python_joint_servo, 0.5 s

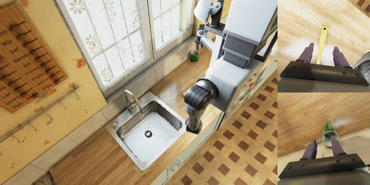R joints 30 20 9 70 44 -109 -49, 529 -516 166, 0 0 -100, 21 98 0, 46. L joints -3 1 -66 107 -8 -105 90, 173 -107 88, 0 0 -100, -29 96 0, 62. Torso joints 641. Base. Camera -218 727 1325, 53 -32 -78, -66 -74 -15
right.servo_j([0.516, 0.357, 0.164, 1.229, 0.765, -1.898, -0.855])
right.gripper.move(0.046)
left.servo_j([-0.044, 0.014, -1.158, 1.860, -0.134, -1.832, 1.577])
left.gripper.move(0.062)
torso.move(0.641)
base.move(0.000, 0.000, 0.000)

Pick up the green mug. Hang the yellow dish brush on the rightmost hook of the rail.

right.servo_j([0.518, 0.313, 0.228, 1.204, 0.752, -1.801, -0.903])
left.servo_j([-0.042, 0.015, -1.158, 1.842, -0.133, -1.813, 1.577])
